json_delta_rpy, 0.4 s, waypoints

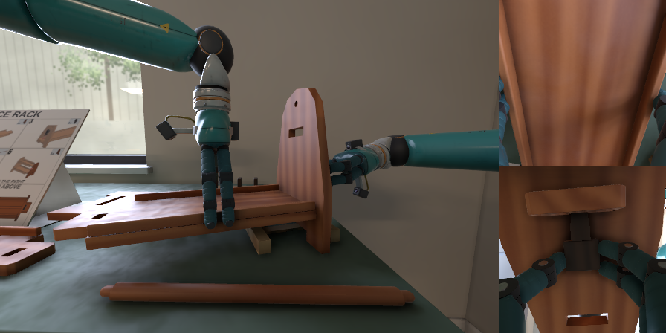R 488 -182 111, -12 97 -20, -99 -12 2, 29, tips 0 -24 146, 12 22 147, -12 23 146. L 469 2 74, 2 -1 -100, 99 11 2, 126, tips 0 76 145, 12 -78 144, -12 -78 144. Base. Head -9 6. Camera 179 -14 160, 98 -15 -10, -15 -99 0

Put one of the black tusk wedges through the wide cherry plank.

{"right": {"position": {"x": -0.1, "y": 0.3, "z": -2.8}, "grip": 0.11, "thumb": {"thumb_x": 0.0, "thumb_y": 12.4, "thumb_z": -3.6}, "index": {"index_x": 0.0, "index_y": -10.3, "index_z": -2.9}, "middle": {"middle_x": 0.0, "middle_y": -9.3, "middle_z": -2.1}}, "left": {"position": {"x": -0.1, "y": -0.6, "z": 1.4}, "rotation": {"roll": 0.0, "pitch": -0.1, "yaw": 0.1}, "grip": 0.96, "thumb": {"thumb_x": 0.0, "thumb_y": -28.3, "thumb_z": 7.0}, "index": {"index_x": 0.0, "index_y": 14.7, "index_z": 5.0}, "middle": {"middle_x": 0.0, "middle_y": 29.7, "middle_z": 7.9}}}
